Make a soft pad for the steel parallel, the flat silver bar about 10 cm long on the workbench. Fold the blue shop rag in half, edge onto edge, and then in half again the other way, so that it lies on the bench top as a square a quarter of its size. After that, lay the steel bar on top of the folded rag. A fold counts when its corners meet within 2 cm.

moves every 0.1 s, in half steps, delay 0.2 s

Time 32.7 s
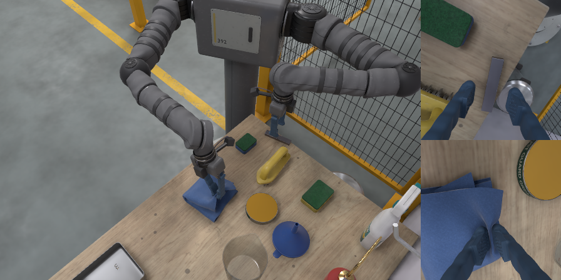C555 R495763374519595475574470439003e431704455 L548762439500600500548499588043e630694430

R504504494
hold
hold
hold
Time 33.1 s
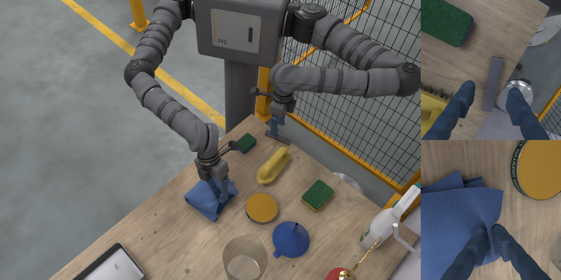C555 R497764372517595473574469440003e433705454 L548762439500600500548499588043e630694430

R500500502504500498500 L482488493494514500500
R500500502510500494500 L461478484490528498496
R498500502514502491500 L445470475486538497500
R498500502516502491500 L441472471486540495494
R498500502514500491500 L442476469486540495500
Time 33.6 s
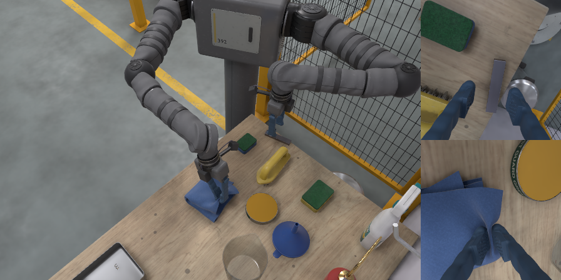C555 R497764372520595477573470438003e434705454 L542758437501600495560503580043e624691426

R498498502514500491500 L444480467486540497497
R498498502514500491500 L448482464486542497500
R500498502516500491500 L450486464486542497500
R500500502516500491500 L452488462484540497500
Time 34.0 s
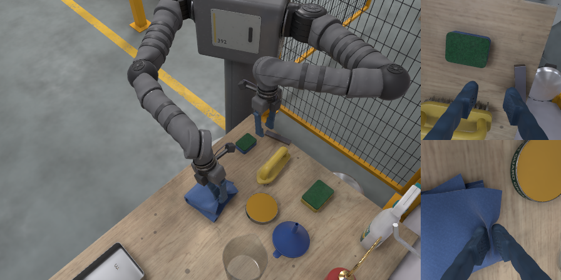C555 R496764373524596485571472436003e437704453 L533755432502599488576507565035e612685420

R500500502516502491500 L454490462486540497496
R500500502514502493500 L458492458486540497500
R498498502514502493500 L462494458486540497500
R498498502514500493500 L466496454484540497500
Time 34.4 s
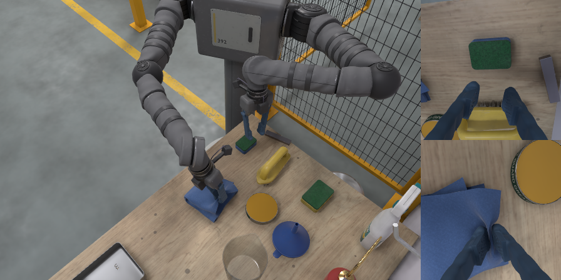C555 R496764373530595495570475433003e442704452 L524753424500597478591509540031e605681418

R498498502514500491500 L470500453484540497497
R500498502510500494500 L472504451486542497500
L472508449486542497500
L472512449486540497500
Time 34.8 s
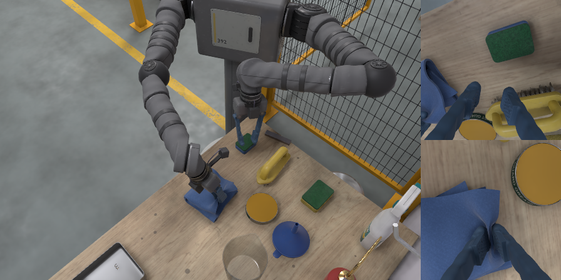C555 R496764373534594502569477431003e447703451 L518752417496595470598510518028e602679417

L473516447484540497497
L473522447486540495500
L473526445486540495500
L473530445486540497500
